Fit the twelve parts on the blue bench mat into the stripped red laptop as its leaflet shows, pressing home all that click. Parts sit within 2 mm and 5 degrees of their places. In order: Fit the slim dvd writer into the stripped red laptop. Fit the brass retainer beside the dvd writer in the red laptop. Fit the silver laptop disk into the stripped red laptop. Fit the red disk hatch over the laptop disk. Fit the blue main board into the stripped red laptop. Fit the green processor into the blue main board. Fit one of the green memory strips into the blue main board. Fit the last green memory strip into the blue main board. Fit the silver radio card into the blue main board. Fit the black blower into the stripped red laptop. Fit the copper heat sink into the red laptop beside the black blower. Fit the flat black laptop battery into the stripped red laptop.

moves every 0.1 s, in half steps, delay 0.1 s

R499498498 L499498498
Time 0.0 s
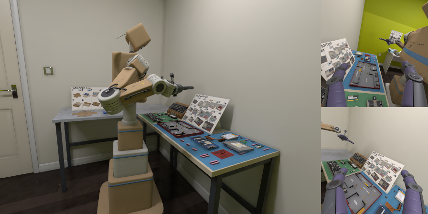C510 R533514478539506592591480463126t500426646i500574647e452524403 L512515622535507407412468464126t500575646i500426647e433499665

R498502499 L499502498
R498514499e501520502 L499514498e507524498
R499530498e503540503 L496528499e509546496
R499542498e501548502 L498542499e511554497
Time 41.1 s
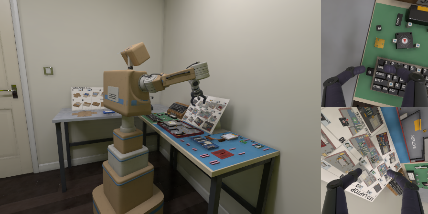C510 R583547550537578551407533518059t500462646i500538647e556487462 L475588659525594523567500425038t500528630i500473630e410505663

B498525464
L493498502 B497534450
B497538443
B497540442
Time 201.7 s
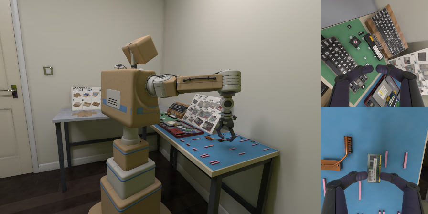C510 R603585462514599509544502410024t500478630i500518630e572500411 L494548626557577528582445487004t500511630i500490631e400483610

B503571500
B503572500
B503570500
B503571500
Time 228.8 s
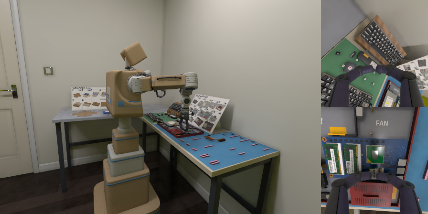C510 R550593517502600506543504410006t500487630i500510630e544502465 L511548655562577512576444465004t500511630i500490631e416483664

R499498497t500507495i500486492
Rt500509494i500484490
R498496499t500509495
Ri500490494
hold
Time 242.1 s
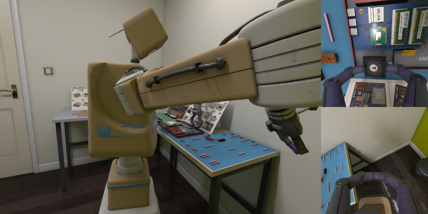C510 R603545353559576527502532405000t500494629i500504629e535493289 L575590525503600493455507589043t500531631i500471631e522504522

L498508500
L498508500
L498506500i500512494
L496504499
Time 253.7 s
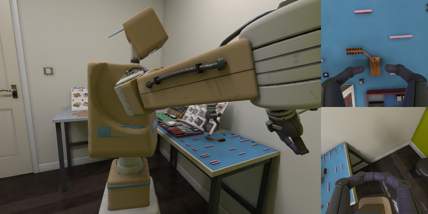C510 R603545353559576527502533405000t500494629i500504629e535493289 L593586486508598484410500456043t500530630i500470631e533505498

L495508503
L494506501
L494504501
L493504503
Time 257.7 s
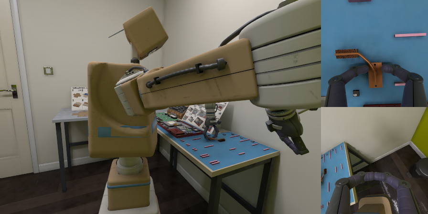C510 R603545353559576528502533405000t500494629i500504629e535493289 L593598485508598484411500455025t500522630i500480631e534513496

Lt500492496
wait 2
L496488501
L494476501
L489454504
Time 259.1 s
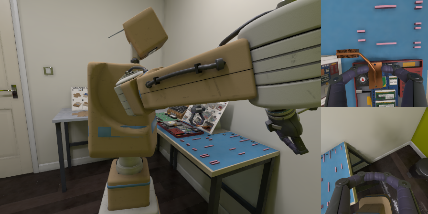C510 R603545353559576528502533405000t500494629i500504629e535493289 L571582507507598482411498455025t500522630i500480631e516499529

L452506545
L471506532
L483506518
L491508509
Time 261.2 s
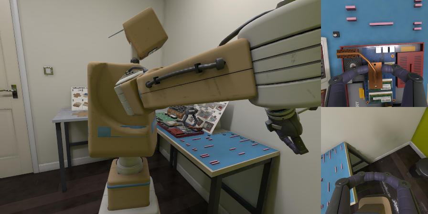C510 R603545353560576527502532405000t500494629i500504629e535493289 L562588516505598481411496455025t500522630i500480631e507503537

L498498500
hold
L498500500498500500500
L498504500496500497500
L498506502495498495500
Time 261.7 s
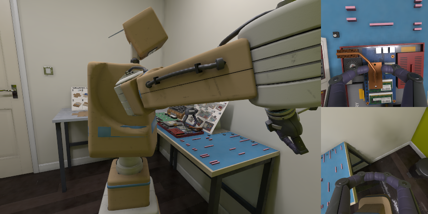C510 R603545353559576527502532405000t500494629i500504629e535493289 L563588516506598480411496455025t500522630i500480631e507503537

L498508502495498495500
L498508502495500495500
L498508500495500495500
L496508497
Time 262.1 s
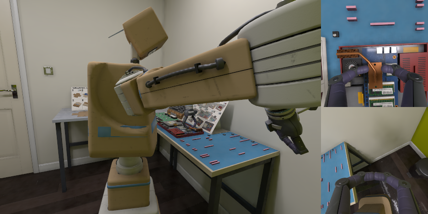C510 R603545353559576527502532405000t500494629i500504629e535493289 L563591516509597477411497455025t500522630i500480631e505505539

L496508497
L496504499
L496502499
hold
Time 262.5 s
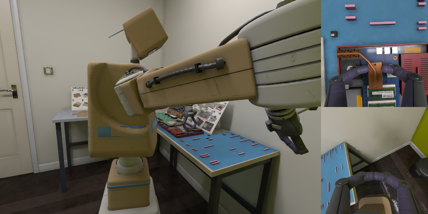C510 R603545353559576527502532405000t500494629i500504629e535493289 L562593516510597476411498455025t500522630i500480631e504506540

L498502498
L498502500
L498502500
L498502500
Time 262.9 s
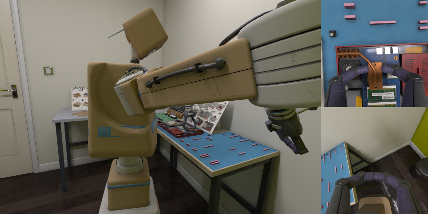C510 R603545353559576527502532405000t500494629i500504629e535493289 L562594516510597476411497455025t500522630i500480631e504507540

L498502500
L498502500
L498502500
L498504500
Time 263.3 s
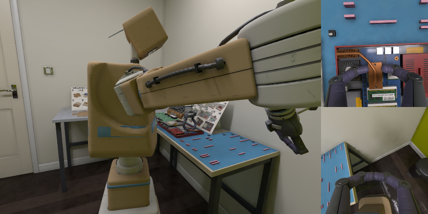C510 R603545353560576527502532405000t500494629i500504629e535493289 L563594516510597476411498455025t500522630i500480631e504507540

L498504498
L498496500
hold
hold
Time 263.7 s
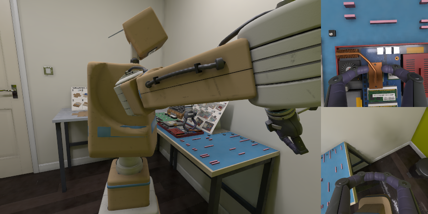C510 R603545353559576527502532405000t500494629i500504629e535493289 L563594516510597476411498455025t500523630i500481630e505507540

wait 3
Lt500495498i500508497
Lt500499500i500502500
Lt500502500i500498500
Lt500504500i500496500
Lt500506500i500493500
Lt500503500
hold
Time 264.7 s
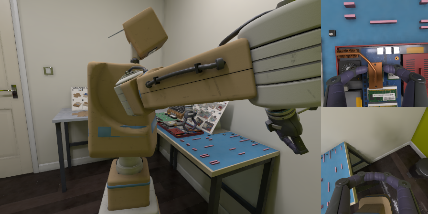C510 R603545353560576527502532405000t500494629i500504629e535493289 L563594516510597476411498455035t500527630i500476631e504507540

hold
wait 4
L496494499
L498484500
L498476500
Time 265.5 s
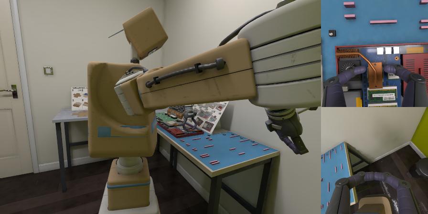C510 R603545353559576527502532405000t500494629i500504629e535493289 L563594516510597476411498455037t500528630i500474631e504507540

L496474499
L496480499
hold
hold
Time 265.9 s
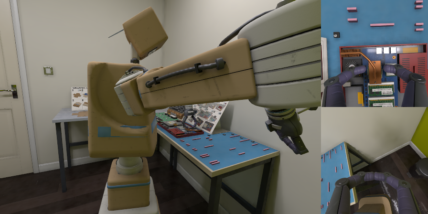C510 R603545353560576527502532405000t500494629i500504629e535493289 L562590516510597476411498455037t500528630i500474631e504505540

hold
L496490499
L496482499
L496480497
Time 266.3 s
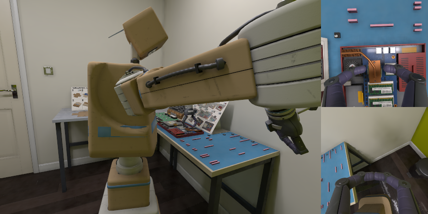C510 R603545353559576527502532405000t500494629i500504629e535493289 L562589516510597476411498455037t500528630i500474631e503505540

L498484498
hold
hold
hold
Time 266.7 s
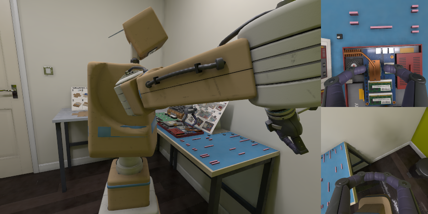C510 R603545353560576527502532405000t500494629i500504629e535493289 L562586516510597476411498455037t500528630i500474631e503504540

Lt500501502i500498502
Lt500511510i500488510
Lt500525516i500471516
Lt500539513i500464514
Li500470506
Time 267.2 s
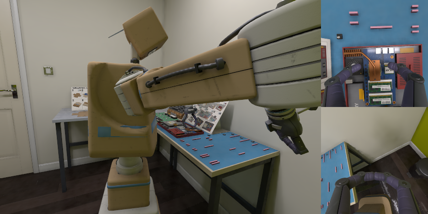C510 R603545353560576527502532405000t500494629i500504629e535493289 L562586516510597476411498455075t500546644i500454645e503504540

Lt500520500i500479500
Lt500510499
Lt500505499
hold
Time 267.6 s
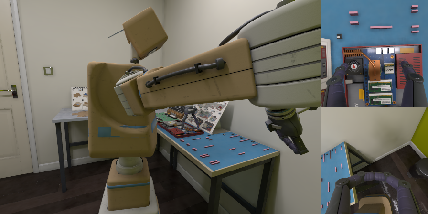C510 R603545353560576527502532405000t500494629i500504629e535493289 L562586516510597476411498455126t500574647i500426647e503504540

L498492500t500495500i500505500
L498482500
L499480504501512496500t500496500i500504500
L502488512506532491500t500497500i500504500
L503496517509550483500t500497500i500504500
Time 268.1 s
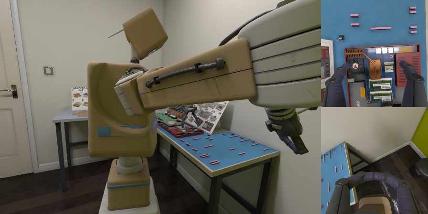C510 R603545353560576527502532405000t500494629i500504629e535493289 L563584516510596476409499458122t500569647i500431647e503503540

L505496517511562480500i500504500
L503496517514570478500t500497499i500504499
L504498515516574478500i500504499e500484498
L502498512515574480500t500497500i500504500
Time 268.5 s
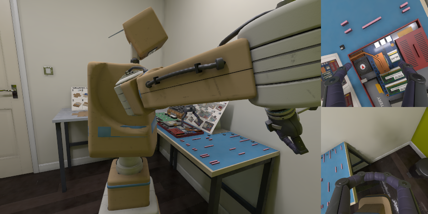C510 R603545353560576527502532405000t500494629i500504629e535493289 L564584520513597478401514501113t500566647i500436647e502501541

L502496510515572480500t500497500i500505500
L504496511517572480500t500496500i500506500
L502498512517572480500
L502498512519572481500t500497500i500505500
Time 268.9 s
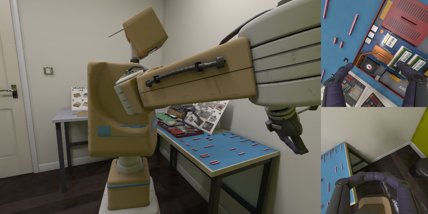C510 R603545353560576527502532405000t500494629i500504629e535493289 L565584523517597481420524554103t500561646i500442646e501498541

L502498512519572483500t500497500i500506500
L500498510519572485500t500497500i500506500e501484496
L503496509521572483500t500496500i500506500e498494500
L503496509521572483500t500496500i500506500e498502502
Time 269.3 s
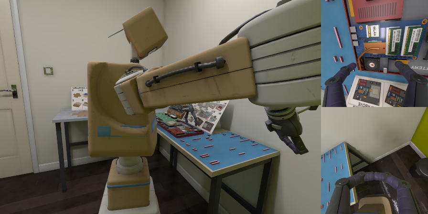C510 R603545353559576527502532405000t500494629i500504629e535493289 L565584526520597485463522590092t500558646i500449646e500496541

L500498510523572485500t500496500i500506500
L502496510522572487500t500496500i500506500e500500500
L503496509524574488500t500496500i500505500e500508502
L503498509524572488500t500496500i500505500e500502500
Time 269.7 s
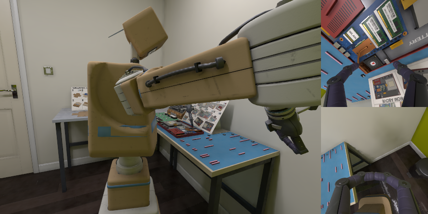C510 R603545353559576527502532405000t500494629i500504629e535493289 L566584528524596488519507598081t500553646i500455646e498496542

L502498510524570488500t500496500i500505500e500500500
L502498510526572488500t500496500i500505500e498502502
L502498510528572488500t500496500i500505500
L502496510526570490500t500496500i500505500
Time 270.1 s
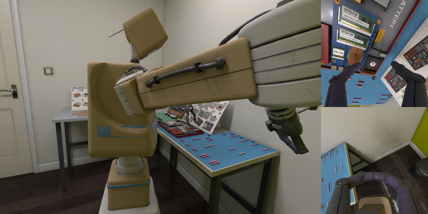C510 R603545353560576527502532405000t500494629i500504629e535493289 L567584531527596493566487574070t500548646i500461646e497497543

L502496510528572492500t500496500i500505500e498502502
L503496509528570492500t500495500i500505500e500508502
L501498508530570492500t500495500i500505500e500508502
L500498510530570492500t500495500i500505500e498504502
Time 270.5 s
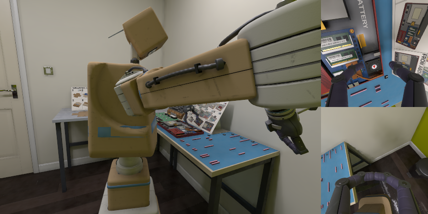C510 R603545353559576527502532405000t500494629i500504629e535493289 L569584534531595497592471525059t500543646i500466646e496497544

L501498508530570492500t500495500i500505500e500500500
L503496509531570495500t500495500i500505500e495506503
L502496510533570495500t500495500i500505500
L502500512533570495500t500495500i500505500e500510502
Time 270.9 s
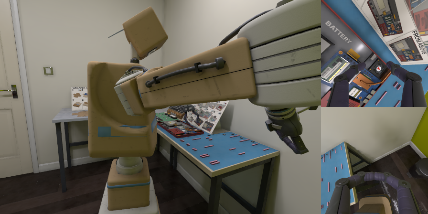C510 R603545353560576527502532405000t500494629i500504629e535493289 L570584536534594501589468469048t500536646i500472646e495498544

L506498513533568497500t500495500i500505500e500510502
L504498513533566497500t500495500i500504500e504504499
L504498513533566497500t500495500i500504500e498504502
L504496513531560499500t500495500i500504500e498504502
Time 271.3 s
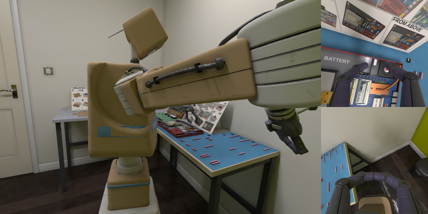C510 R603545353559576527502532405000t500494629i500504629e535493289 L572584540538592505560480422036t500530646i500478646e494499545

L502498512524548500500t500495500i500504500e504504499
L503498509518534499500t500495500i500504500
L499498506512524500500t500495500i500504500
L497498504506512501500t500495500i500504500
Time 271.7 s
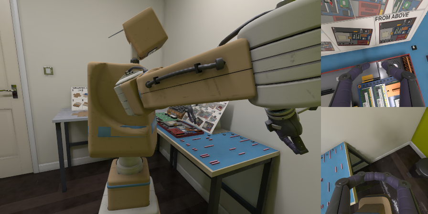C510 R603545353559576527502532405000t500494629i500504629e535493289 L573584542541591508526496404025t500524646i500482646e493500545

L498496502502504500500t500495500i500504500
Lt500495500i500504500
Lt500495500i500504500
Lt500495500i500505500
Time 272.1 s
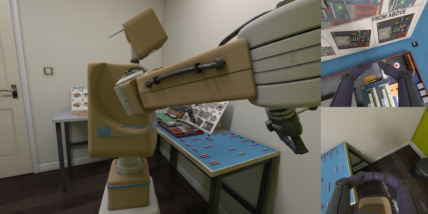C510 R603545353560576527502532405000t500494629i500504629e535493289 L573584543541591508521499402014t500518646i500487646e493499545

Lt500495500i500505500
Lt500495500i500505500 B501503501
Lt500495500i500505500 B502509503
Lt500495500i500504500 B503518506
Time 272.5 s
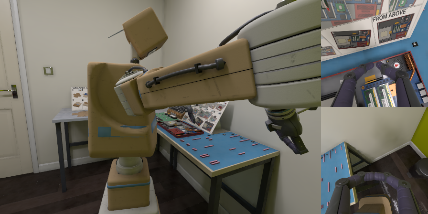C510 R603545353559575528503533405000t500494629i500504629e535493289 L573584543541591508521499402003t500511646i500492647e493499546

Lt500495500 B505528510
Lt500495498i500507497 B507536513
Lt500485492i500522488 B508544516
Lt500476485i500536475 B509551518
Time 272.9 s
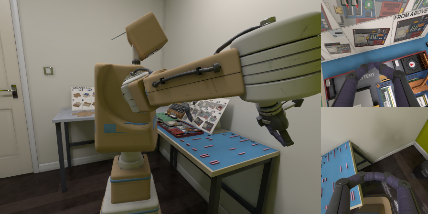C510 R605545369559575529505533406000t500494629i500504629e539493303 L569584557541591509524499403000t500507646i500494647e489499558

Lt500471480i500542466 B511557521
Li500541467 B512561522
Lt500472481i500541467 B512565523
B512569525
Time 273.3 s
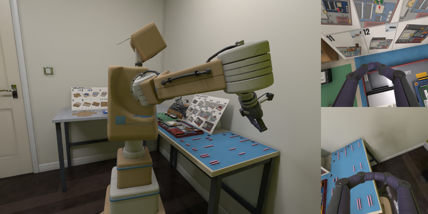C510 R607545401557576533511532406000t500494629i500504629e545493331 L560584587540591512530499404000t500505645i500496646e480499583

B512568525
B512568525
B512565523
B511562522
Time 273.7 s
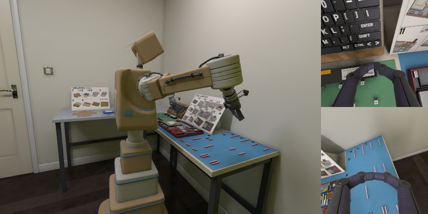C510 R606545442554576537518532407000t500494629i500504629e550493367 L546584624539591515537499407000t500505645i500496646e466499614

B510559521
B510553519
B509547517
B507539514
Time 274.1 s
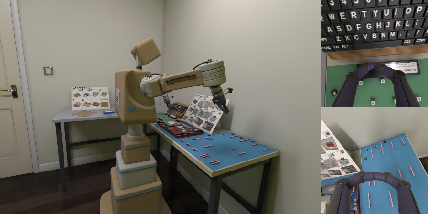C510 R603545476552576540524532408000t500494629i500504629e552493398 L532584655538591517542499409000t500505645i500496646e453499639

B506531511
B504521508
L500496496 B502511504
hold
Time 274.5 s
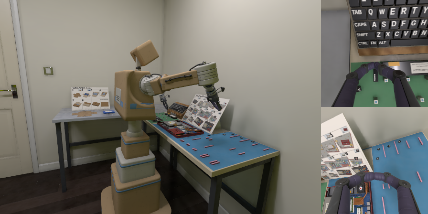C510 R601545495550576542527532409000t500494629i500504629e552493415 L523584671538591518545499411000t500505645i500496646e445499652

hold
hold
hold
L504498486500502500500
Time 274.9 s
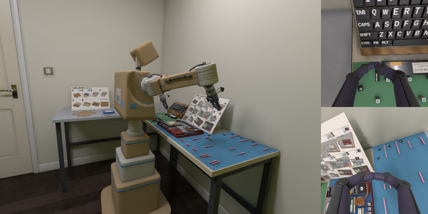C510 R601545496550576542527533409000t500494629i500504629e552493416 L523584671538591519546499411000t500505645i500496646e444499653

L510496474
L507500479
L501506492
L499510497
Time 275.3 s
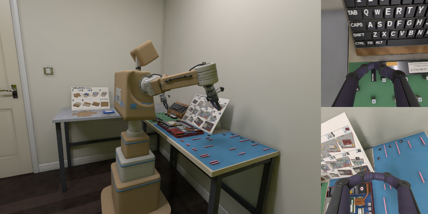C510 R601545496550576542527532409000t500494629i500504629e552493416 L524584668538591518545499411000t500505645i500496646e446499653

L498508499
L498506499
L498504499
L498502499
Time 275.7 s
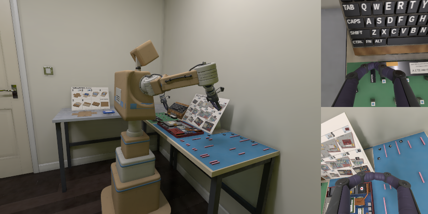C510 R601545496550576542527532409000t500494629i500504629e552493416 L524586668538591518545499411000t500505645i500496646e446500653

L498500499
hold
hold
hold
L497506501
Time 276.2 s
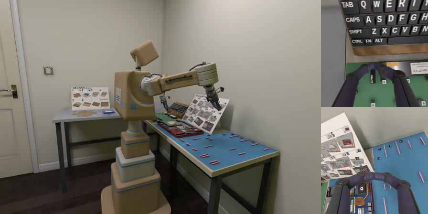C510 R601545496550576542527532409000t500494629i500504629e552493416 L524587668538591518545499411000t500505645i500496646e447501653

L496516505
L497524507
L497530507501500498500
L499522502
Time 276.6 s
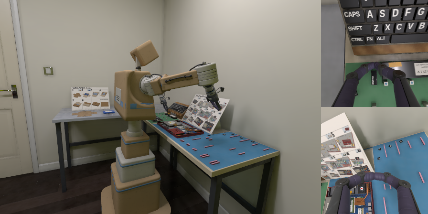C510 R601545496550576542527532409000t500494629i500504629e552493416 L524591669538591518545499411000t500505645i500496646e447502653

L498514499
hold
L496500498
hold
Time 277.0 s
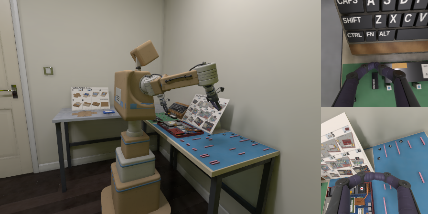C510 R601545496550576542527532409000t500494629i500504629e552493416 L524595669538591518545499411000t500505645i500496646e448505653

hold
L501496494
L502496490
L504498486
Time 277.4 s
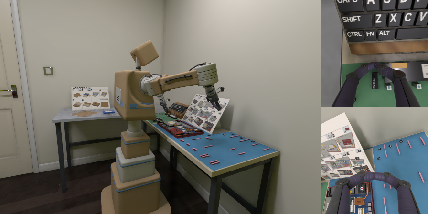C510 R601545496550576542527532409000t500494629i500504629e552493416 L524595669538591518545499411000t500505645i500496646e448505653

L504498482
L504498482
L502496486
L501496492
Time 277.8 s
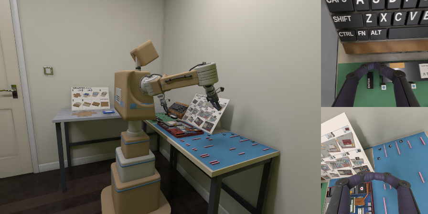C510 R601545496550576542527532409000t500494629i500504629e552493416 L525595666538591518545499411000t500505645i500496646e449505653

hold
L499498497
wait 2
L501500494
L503500488
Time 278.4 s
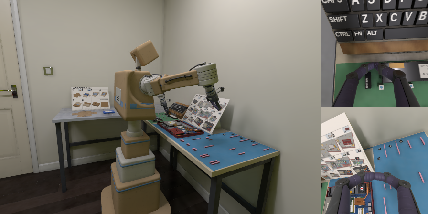C510 R601545496550576542527532409000t500494629i500504629e552493416 L526595665538591518545499411000t500505645i500495646e449505653

L505500485t500473482
L506498483
L502494486
L500486491
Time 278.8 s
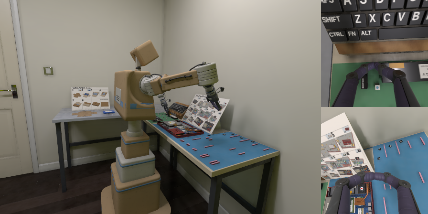C510 R601545496550576542527532409000t500494629i500504629e552493416 L527595663538591518545499411000t500505644i500495646e450505652

L497470497
L495460498
L494466499
L496476500
